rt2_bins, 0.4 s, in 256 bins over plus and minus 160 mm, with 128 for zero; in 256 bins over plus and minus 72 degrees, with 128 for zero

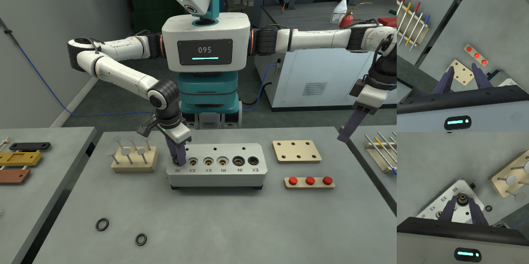R 472 -82 145, 0 0 -100, -71 -71 1, 41. L 418 445 228, 0 0 -100, 78 -63 0, 55. Base. Camera 861 58 664, -70 -11 -71, -9 99 -7

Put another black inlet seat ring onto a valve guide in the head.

0 128 128 126 128 128 128 194 128 128 128 128 128 128 145 128 128 128
